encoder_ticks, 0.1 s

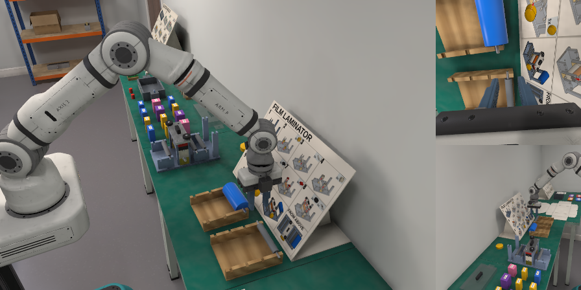R joints 25 46 88 0 46 71, 613 -255 102, 0 0 -100, 100 -10 0, 33. Torso joints 537. Base. Camera 205 -889 789, 35 76 -55, 90 -43 -3
2331,2576,3044,2052,2572,2851,33,537,0,0,2048

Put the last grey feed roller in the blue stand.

2377,2608,3003,2048,2578,2808,33,537,0,0,2048
